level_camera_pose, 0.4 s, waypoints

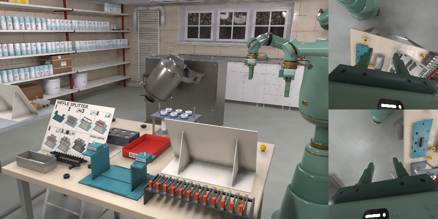R 574 290 1833, 0 100 0, -40 0 -92, 54. L 595 287 1322, 0 100 0, -40 0 -92, 58. Base. Camera 663, 0 27 96, 100 -1 0
R643573708500600500460500408054 L649572581500600500460500408058 B500500500

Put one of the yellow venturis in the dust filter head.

L649572580 B502566464
